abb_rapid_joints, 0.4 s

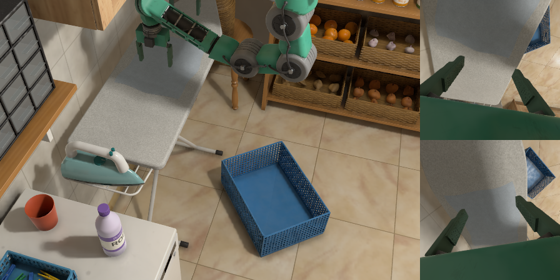R joints -8 -18 82 46 124 143 43, 475 -170 1043, 0 0 -100, -100 1 0, 104. L joints -8 -15 76 51 121 147 38, 476 169 1043, 0 0 -100, -100 2 0, 104. Torso joints 398. Base. Camera -123 1463 2218, 19 -63 -76, -96 -29 0
T_ROB_R: MoveAbsJ [-7.9,-17.8,82.1,45.9,124.0,142.5,42.8], vmax, fine, tool0;
T_ROB_R: g_MoveTo 104.0;
T_ROB_L: MoveAbsJ [-7.9,-14.9,75.6,51.4,120.8,147.0,37.8], vmax, fine, tool0;
T_ROB_L: g_MoveTo 103.9;
Set_torso [398.0];
Set_base [0.0,0.0,0.0];

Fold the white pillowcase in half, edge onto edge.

T_ROB_R: MoveAbsJ [-8.8,-7.3,64.4,46.4,133.2,129.6,59.8], vmax, fine, tool0;
T_ROB_L: MoveAbsJ [-10.1,-4.4,59.1,49.9,131.7,131.9,44.0], vmax, fine, tool0;
Set_base [0.0,-0.1,0.0];
